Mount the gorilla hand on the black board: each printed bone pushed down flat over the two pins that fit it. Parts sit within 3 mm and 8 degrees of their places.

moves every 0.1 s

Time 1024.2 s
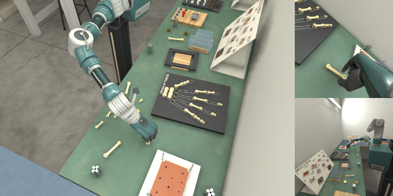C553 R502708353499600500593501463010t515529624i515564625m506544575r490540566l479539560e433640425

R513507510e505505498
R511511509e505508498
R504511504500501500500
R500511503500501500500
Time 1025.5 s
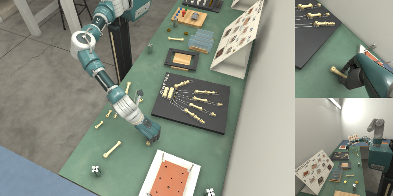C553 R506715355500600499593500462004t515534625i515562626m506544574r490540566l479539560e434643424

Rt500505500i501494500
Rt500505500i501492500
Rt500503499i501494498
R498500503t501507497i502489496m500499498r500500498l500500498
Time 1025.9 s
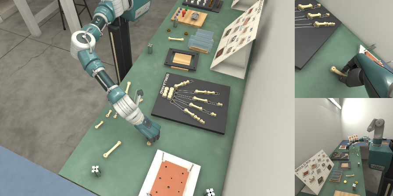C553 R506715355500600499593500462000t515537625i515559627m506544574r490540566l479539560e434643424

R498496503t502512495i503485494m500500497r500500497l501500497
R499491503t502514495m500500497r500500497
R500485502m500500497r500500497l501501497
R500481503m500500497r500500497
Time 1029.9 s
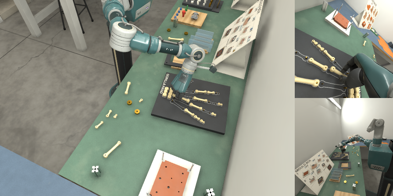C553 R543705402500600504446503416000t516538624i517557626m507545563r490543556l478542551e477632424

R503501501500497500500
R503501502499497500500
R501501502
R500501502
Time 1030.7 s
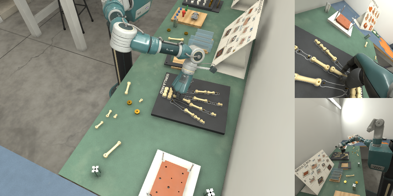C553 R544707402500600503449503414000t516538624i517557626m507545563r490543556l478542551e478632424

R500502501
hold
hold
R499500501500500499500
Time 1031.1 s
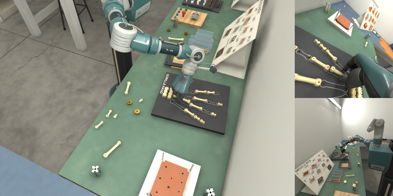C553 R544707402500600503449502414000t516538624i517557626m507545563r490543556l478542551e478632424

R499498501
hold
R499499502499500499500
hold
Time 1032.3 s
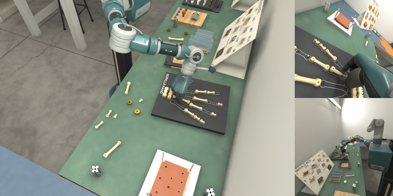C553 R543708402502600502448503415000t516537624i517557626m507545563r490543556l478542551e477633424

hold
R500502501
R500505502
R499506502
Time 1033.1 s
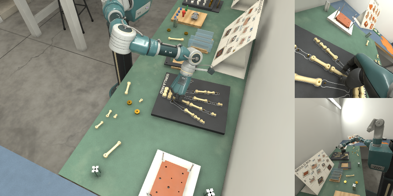C553 R543710402503600502448503415000t516537624i517557626m507545563r490543556l478542551e477634424

Rt501506498i500494498
Rt500501500i500501500
R500500502t500499500
Rt500499500i500502500
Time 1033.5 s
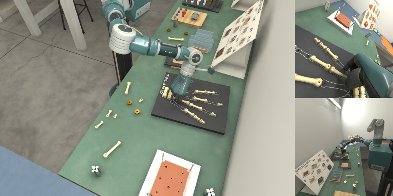C553 R543710402503600502448503415001t516536624i517558626m507545563r490543556l478542551e477634424

Rt500498500i500502500
Ri500503500
Ri500504500
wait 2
Ri499503501
R499496500
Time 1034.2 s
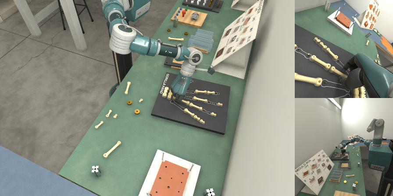C553 R543710402503600502448503415004t516534624i516561626m507545563r490543556l478542551e477634424

R498491500
R490485494500496500500m500500502r500499501l500499501
R477480485500489501500t500499500i500499500m500501504r500499502e467489496
R462483473500482501500i500498499m500499506r500498506l501498505e447490495
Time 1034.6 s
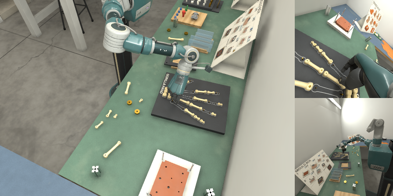C553 R538704398501600502457502410006t516533624i516563626m507545566r490542557l478541552e470632423

R451490466500477500500m500499503r500499504l501499504e433500496
R445497461500474500500m500498505l501499506e423507501
R443498459499473500500m500499505r500498503e424513507
R444498459499473500500t499500500m500500505r500498503l500499503e427517513
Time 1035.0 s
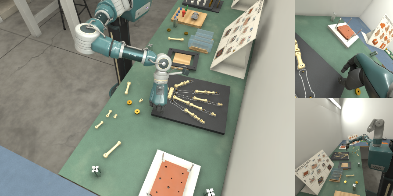C553 R515703381501600502491502400004t516533624i516561625m507543572r490539563l479539558e441633423

R444498459499473500500r500499503e435518517
R443499458499473500500l500500501
R442501457499473500500r500501501
R442502458499474500500r500501501
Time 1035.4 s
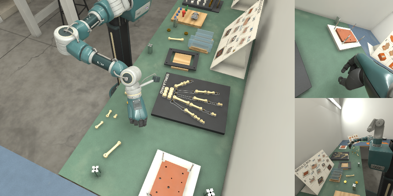C553 R492703364500600502528502404004t515533624i516561625m507544574r490539565l478539559e418641431

R444504461499474500500r500501501
R448505464499475500500
R451507466499476501500
R456506468499478501500
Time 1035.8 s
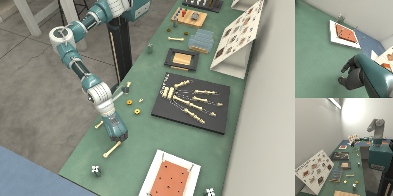C553 R474705351499600502555502417004t515533624i516561625m507544574r490540566l478539560e411645435

R463505472499481500500
R471503478499485500500
R480502485498490500500
R488500492498494500500
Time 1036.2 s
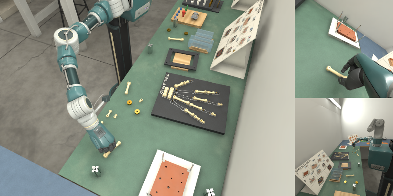C553 R461708340499600501572501431004t515533624i516561625m507544574r490540566l478539560e416644432

R495499498499497500500
hold
R500499503
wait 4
R500498504
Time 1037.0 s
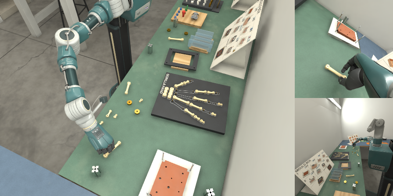C553 R460708339499600500573501432004t515533624i516561625m507544574r490540566l478539560e417644431

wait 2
R500499503
hold
Rt500498500i499501500
R505503502t500496500i499503500
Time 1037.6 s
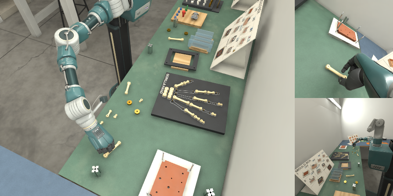C553 R460708339499600500573501432006t515532624i516562625m507544574r490540566l478539560e417644431

R511509501
R512513501
R507513502
R501511503
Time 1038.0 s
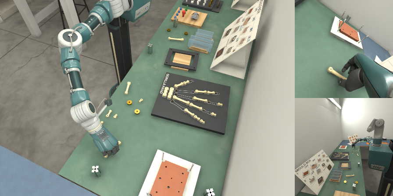C553 R463713339499600500573501432010t515529624i515564625m507544574r490540566l478539560e420644430

R500510504
R500506504
R500504503
hold
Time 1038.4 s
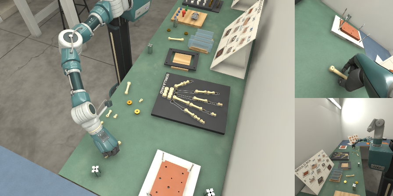C553 R463715339499600500573500432009t515529624i515564625m507544574r490540566l478539560e420645430

hold
Rt501502500
Rt500506500i500497500
hold
Ri500496500
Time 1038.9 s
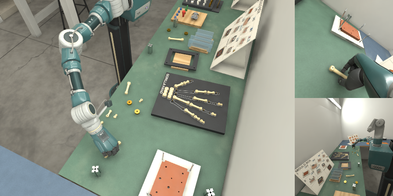C553 R463715340499600500573501432007t515531625i515561625m507544574r490540566l478539560e420645430

Rt500507499i500496500
Rt500507499i500496500
Rt500508499i500495500
R500501503i501495500
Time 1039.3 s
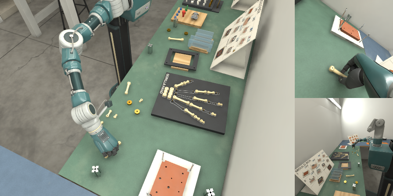C553 R463715339499600500573501432000t514535625i516557626m507544574r490540566l478539560e421645429

R499499504t501504499i501497499
R499495504t501509497i501493497m500500497r500500498l500500498
R499490504t502513495i502488495r500500497l501500497
R500483503m500500497r500500497
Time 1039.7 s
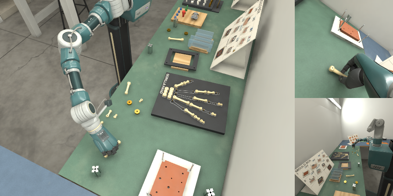C553 R463713339499600500573501432000t515537624i516557625m507544572r490540563l479539557e419645430

R500480503t501513496i502487496m500500497r500500497l501501497
R500484502m500500497r500500497
Ri502487495m500500497r500500497l500500498
Rt502513496m500500497r500500497l500500498
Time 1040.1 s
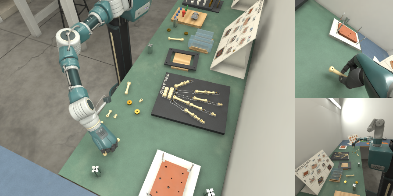C553 R463708339499600500573501432000t514537624i516556625m507544568r490540560l479540554e418644431

hold
Rm500500497r500501498l500501498
R502498504
R507496509500503500500i502488496m500500497r499501499l500501498
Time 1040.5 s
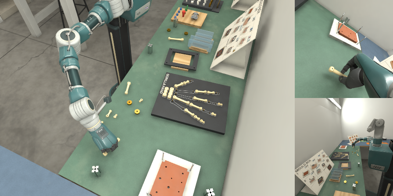C553 R464708340499600500573501432000t514537624i516556625m507544565r491541557l479541552e418644431

R516494517500506500500
R530491527500512500500m500501498r500501499l500501499
R542489536500516500500
R548487541500519500500
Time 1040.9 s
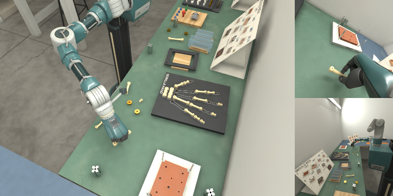C553 R477705351499600501560501420000t514537624i516557626m507545562r490542557l478542551e412644434

R549487544500520500500r499501499
R552488546500522500500
R556490548500523500500
R558493549500523500500
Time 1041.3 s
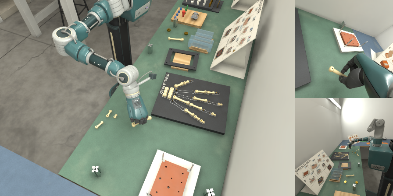C553 R498701369499600500534501406000t514537624i516557626m507545562r490542556l478542551e415643432

R558497550500523500500e543478481
R555501550500523499500e552473481
R552502548500523499500
R553505547501523500500
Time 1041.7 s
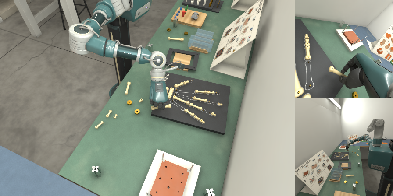C553 R518701386500600500507500400000t514537624i516557626m507545562r490542556l478542551e435634425

R556505545501522500500
R552505542500521500500e574493496
R543505538500519500500e565495502
R533506531500515500500
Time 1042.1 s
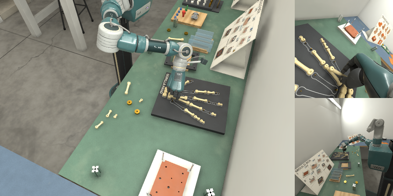C553 R540704404500600501475500403000t514537624i516557626m507545562r490542556l478542551e464631422

R525507524501511500500
R517505516501507500500
R511503509500504500500
R505501505
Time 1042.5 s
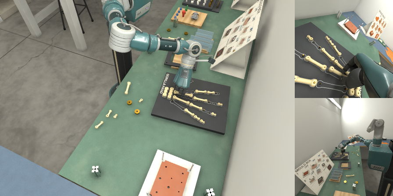C553 R547706409499600501466501406000t514537624i516557626m507545562r490542556l478542551e476632424

hold
R500499502
R500499501
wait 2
R500499501500501500500
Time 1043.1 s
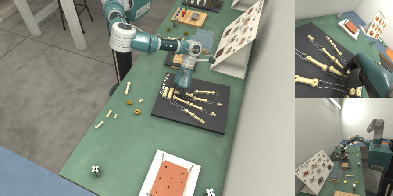C553 R547706410499600501466501406000t514537624i516557626m507545562r490542556l478542551e477632424

R499500500
hold
hold
R500499501
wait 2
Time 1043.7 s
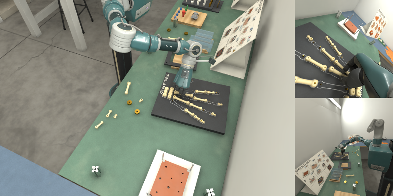C553 R547706409499600501466501406000t514537624i516557626m507545562r490542556l478542551e477632424

R502497502
R503496502
R503496503
R501499502500501500500
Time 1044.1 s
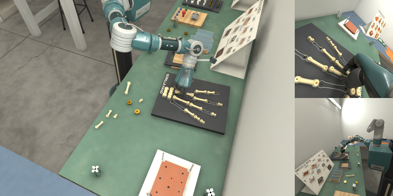C553 R548705410499600501466501406000t514537624i516557626m507545562r490542556l478542551e478632424

Rt503512496i502487495r500501500
R499501500
R498502500
R498503500
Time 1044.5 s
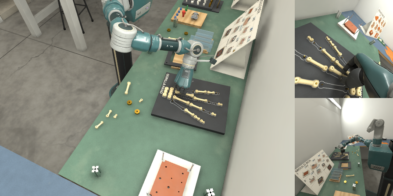C553 R547706409499600501465501406000t515537624i516556625m507545562r490543556l478542551e478632424

R499503501
hold
R500501502
hold
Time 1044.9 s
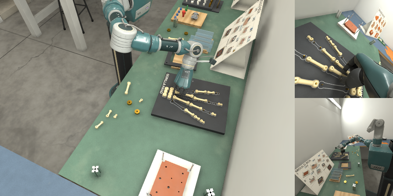C553 R547707409500600501465501406000t515536624i516556625m507545562r490543556l478542551e478633424

hold
R500497502500499499500
R500495502499498498500
R500495501499497499500
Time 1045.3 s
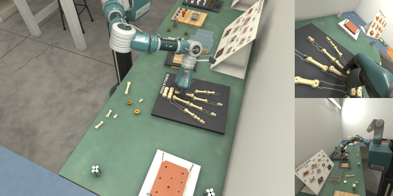C553 R547706409501600501466501406000t515536624i516556625m507545562r490543556l478542551e477633424

R499498502
R500500502500498500500
R500501502
R500501501500499500500
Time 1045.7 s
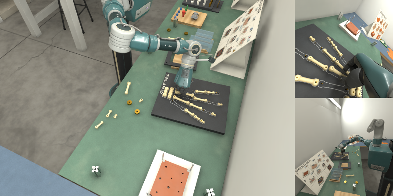C553 R547706409501600501469501405000t515536624i516556625m507545562r490543556l478542551e476632424

hold
R500501501
hold
hold
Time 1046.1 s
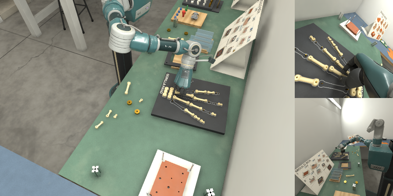C553 R547706409501600501469501405000t515536624i516556625m507545562r490543556l478542551e476633424

R499500501
hold
hold
hold
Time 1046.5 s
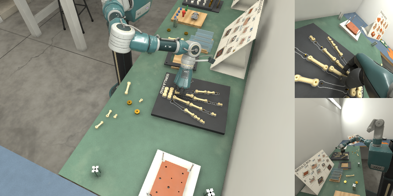C553 R547707409501600501469501405000t515536624i516556625m507545562r490543556l478542551e476633424

R500497502500500499500
R500495502499499498500
R499495502
hold
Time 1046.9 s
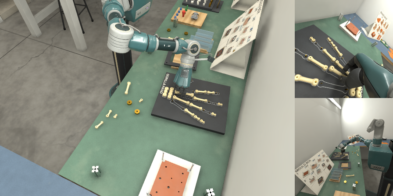C553 R547705409502600500470501405000t515536624i516556625m507545562r490543556l478542551e475632424

R499500501
R500501502
R499501502t501513496
R499501502
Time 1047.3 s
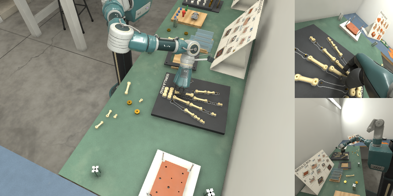C553 R547706409502600500470501405000t515536625i516556625m507545562r490543556l478542551e475633424

Re500498500
R500501502
hold
hold
